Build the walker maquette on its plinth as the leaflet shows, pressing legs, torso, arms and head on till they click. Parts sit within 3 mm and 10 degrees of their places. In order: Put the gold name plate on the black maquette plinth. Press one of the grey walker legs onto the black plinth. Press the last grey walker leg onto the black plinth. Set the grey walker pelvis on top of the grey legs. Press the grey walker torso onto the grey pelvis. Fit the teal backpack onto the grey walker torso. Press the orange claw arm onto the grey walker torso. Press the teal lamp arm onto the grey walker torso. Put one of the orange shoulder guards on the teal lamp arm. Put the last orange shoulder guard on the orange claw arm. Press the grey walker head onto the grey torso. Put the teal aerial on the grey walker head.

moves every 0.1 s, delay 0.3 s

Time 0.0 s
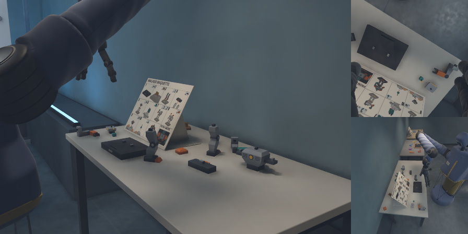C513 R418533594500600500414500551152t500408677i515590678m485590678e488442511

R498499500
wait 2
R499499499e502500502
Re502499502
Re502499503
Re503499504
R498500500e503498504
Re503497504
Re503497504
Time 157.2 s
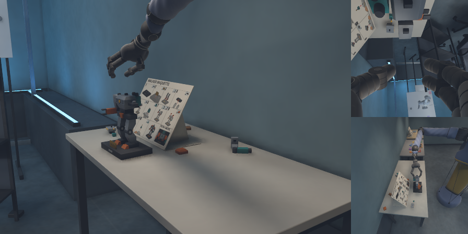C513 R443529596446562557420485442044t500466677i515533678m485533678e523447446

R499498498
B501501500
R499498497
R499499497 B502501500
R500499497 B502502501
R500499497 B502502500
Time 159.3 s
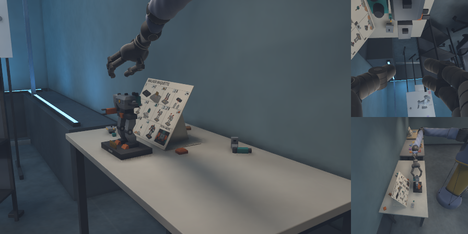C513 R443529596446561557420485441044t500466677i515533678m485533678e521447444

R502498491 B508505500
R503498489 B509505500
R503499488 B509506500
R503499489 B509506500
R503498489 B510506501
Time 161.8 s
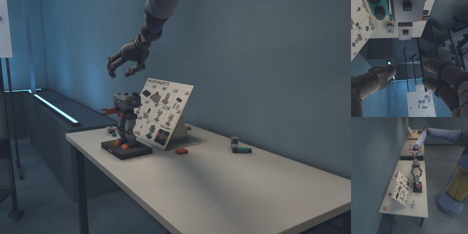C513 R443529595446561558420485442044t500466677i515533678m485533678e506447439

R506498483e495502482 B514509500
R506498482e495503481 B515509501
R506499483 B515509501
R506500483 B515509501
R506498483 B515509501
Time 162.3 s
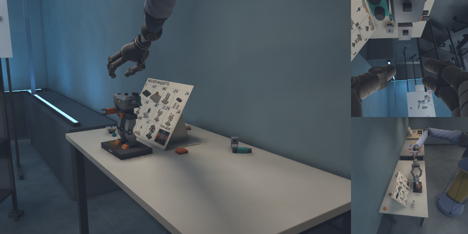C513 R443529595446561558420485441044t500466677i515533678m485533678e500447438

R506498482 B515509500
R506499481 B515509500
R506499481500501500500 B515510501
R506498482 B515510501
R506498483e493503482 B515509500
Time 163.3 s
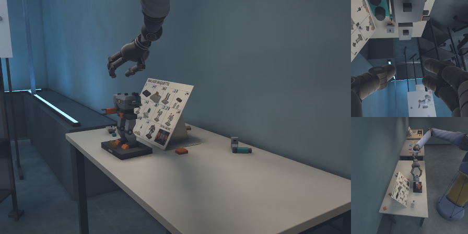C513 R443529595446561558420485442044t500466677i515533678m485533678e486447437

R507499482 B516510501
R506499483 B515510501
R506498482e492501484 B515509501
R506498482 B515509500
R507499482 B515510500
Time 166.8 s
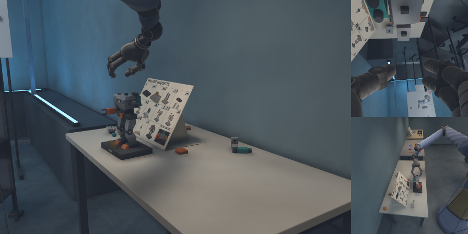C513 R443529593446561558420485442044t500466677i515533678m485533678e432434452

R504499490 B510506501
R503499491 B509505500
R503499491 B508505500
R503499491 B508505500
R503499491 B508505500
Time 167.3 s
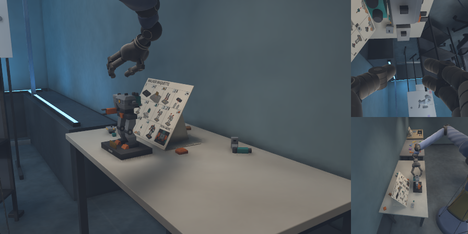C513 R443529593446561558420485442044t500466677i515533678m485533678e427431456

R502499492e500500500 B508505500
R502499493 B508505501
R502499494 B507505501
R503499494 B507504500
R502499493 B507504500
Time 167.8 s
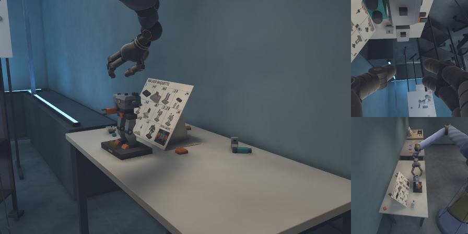C513 R443529593446561558420485442044t500466677i515533678m485533678e423429459

R502499494 B506504500
R501499495 B505503500
R501499494 B505503500
R502499495 B505503500
R501499496 B505503500
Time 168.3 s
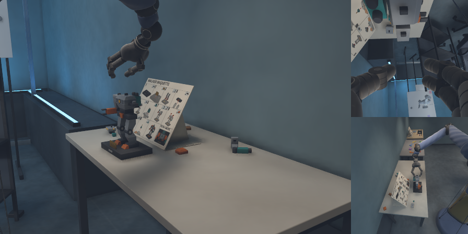C513 R443529593446561558420485442044t500466677i515533678m485533678e420428462

R501499497 B504503501
R501499497 B504503501
R500499497 B504502500
R500499498 B503501500
R501499498 B502501500
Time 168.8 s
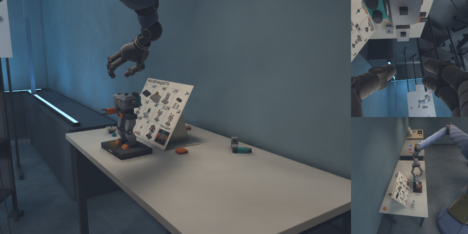C513 R443529593446561558420485442044t500466677i515533678m485533678e418426464

R501499498 B502502500
hold
R498498500 B502501500
R499499500
hold
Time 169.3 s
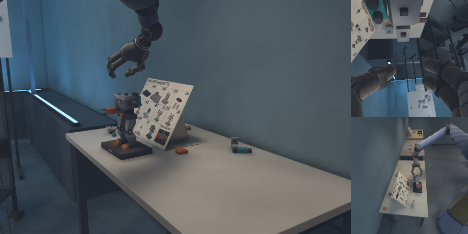C513 R443529593446561558420485442044t500466677i515533678m485533678e417425466

hold
R499499500
hold
hold
hold
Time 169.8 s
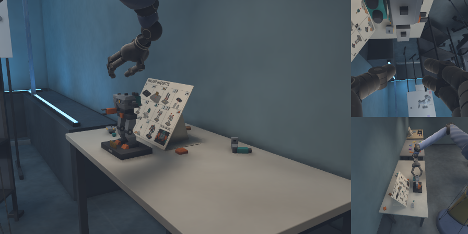C513 R443529593446561558420485442044t500466677i515533678m485533678e416425466

R510499500497501499500t500497500i500503500m500503500
R522500498494502499500
R533506497492503498500
R541513496490505497500e523493525
R545516496489505497500e526495528
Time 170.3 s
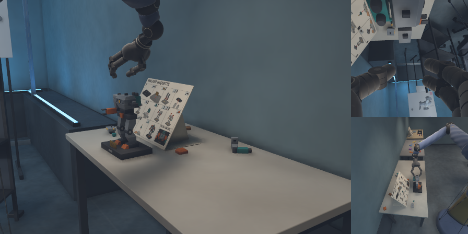C513 R446529592447563557419484443046t500465677i515534678m485534678e417424467

R546516496489505496500e527495532
R547517496489505496500e527497532
R547518496489506496500
R547517495489506495500
R548516493489506495500
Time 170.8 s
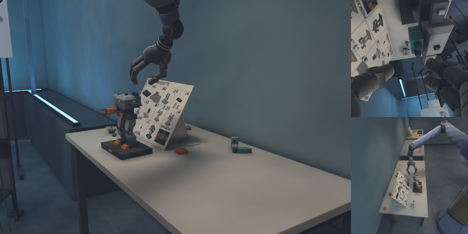C513 R470537589455575548414478453050t500463677i515535678m485536678e428419479

R547515491489506495500e523503533
R547515491489506495500
R547516492489507494500
R548517494490507494500
R548517496490507494500
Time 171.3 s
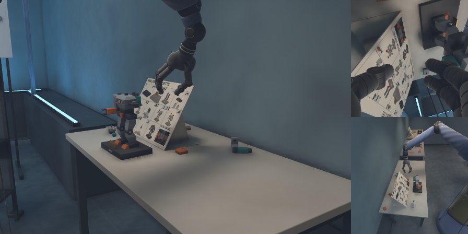C513 R496547585464586538409476467050t500463677i515535678m485536678e440418495

R549518498490507494500e524518544
R547521499490506494500e523523544
R545525499490506493500
R543526499490507493500
R542527500491507493500
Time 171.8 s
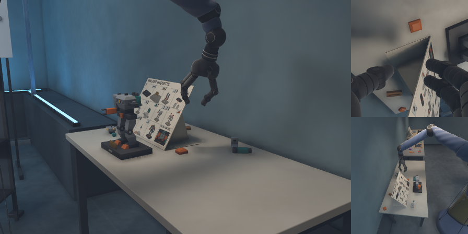C513 R523557582475594525404480482050t500463677i515535678m485536678e450422514

R540528503491507493500
R538531505491507492500
R535533510491507492500
R531532512492507492500
R524529513493506493500
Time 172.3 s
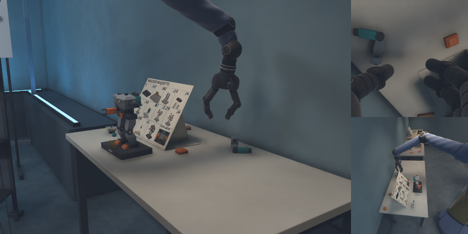C513 R546572583487598512401487497050t500463677i515535678m485536678e459434536

R518523509494505494500
R512515506496503495500
R507508503498502496500
R503502500
hold
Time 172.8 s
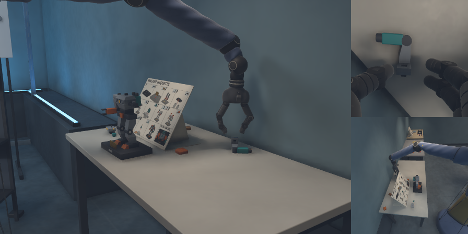C513 R561588588497600501400497508050t500463677i515535678m485536678e463452558

hold
hold
R497506498
R497514496499500499500
R498520497
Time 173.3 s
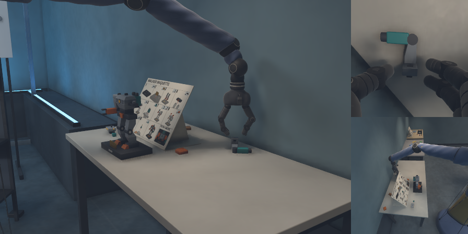C513 R563590589500600500400500509050t500463677i515535678m485536678e463454561

R499520498
R498518500
R497516500
R497510499
R497505499
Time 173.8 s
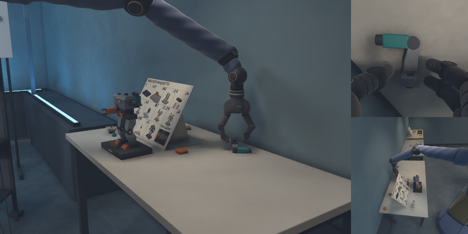C513 R563599588500600499400500509050t500463677i515535678m485536678e463459565

hold
R498499499
R498498499
hold
Rt500504500i500496500m500496500
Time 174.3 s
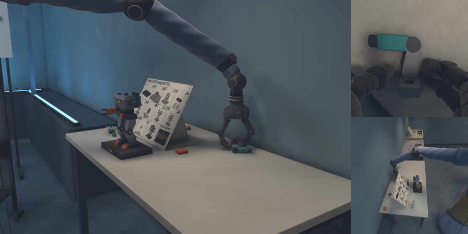C513 R563604588500600499400500509050t500463677i515535678m485536678e463463567

Rt500505500i500495500
Rt500505500m500495500
Rt500505500i500495500m500496500
Rt500505500i500495500m500496500
Rt500505500i500495500m500496500
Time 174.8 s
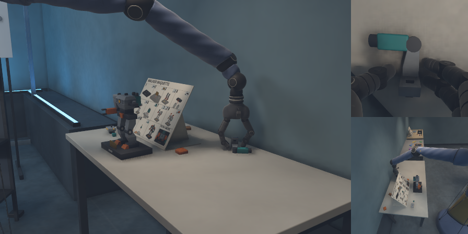C513 R563604588500600499400501509043t500467677i515532678m485533678e463463567

Rt500505500i500495500m500496500
Rt500505500i500495500m500496500
Rt500505500i500495500m500496500
Rt500505500i500495500m500496500
Rt500501500i500495500m500496500
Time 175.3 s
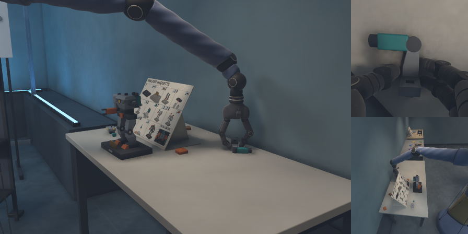C513 R563604588500600499400501509030t500474676i515525678m485527678e463463567

Rt500505498i500496499m500497499
Rt500514494i500490496m500490496
Rt500524489i500483493m500483494
Rt500525488i500482492m500482493
Ri500481493m500481494
Rt500524490
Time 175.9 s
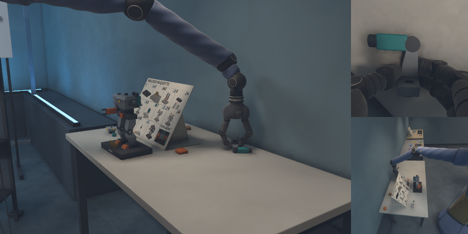C513 R563604588500600499400501509023t500477676i515521678m485524678e463463567

Rt500518493i500485495m500485495
Rt500516494i500487495m500487495
hold
R497495499m500487496
R497492499
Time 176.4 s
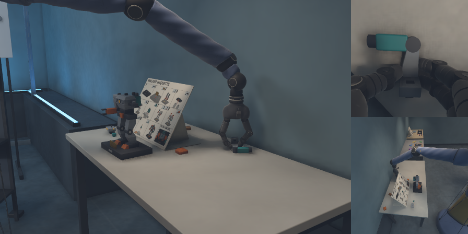C513 R563604588500600499400501509021t500479675i515521678m485523678e463463567

R497488499
R497486499
R498486498
R498490498
R498494498t500519493i500485495m500485495
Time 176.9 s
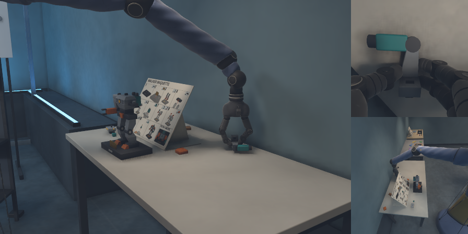C513 R563601588501600499400501509021t500479675i515521678m485524678e463461565

Rt500521491i500483493m500483494
Rt500524490i500481492m500481493
hold
Rt500523490
R497496499500503500500
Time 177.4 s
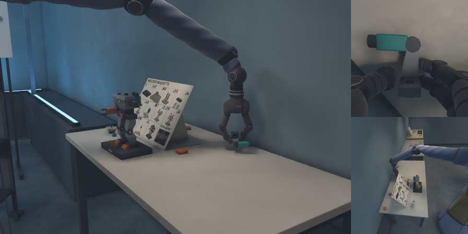C513 R563598588501600499400501509021t500479676i515521678m485524677e463459564

R496494498500507500500
R494493495500512500500
R492493492500516500500
R491495490500518500500
R490496489500518500500
R489497491500518500500
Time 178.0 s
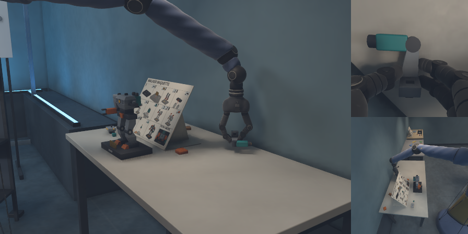C513 R562597587500600499402501519021t500479675i515521678m485524677e463457562

R489497491500519500500
R489497492501519500500
R490497490500518500500
R490498490500518500500
R490500491500519500500
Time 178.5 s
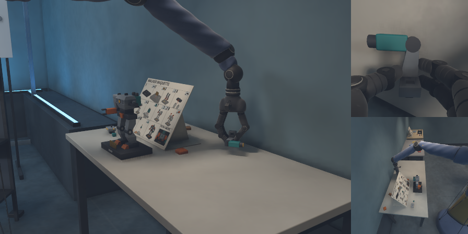C513 R558596583500600499414501551021t500479675i515521678m485524677e463450555

R490499491500519500500
R489499492500518500500
R490499491500518500500
R491498490500519500500
R491498491500519500500
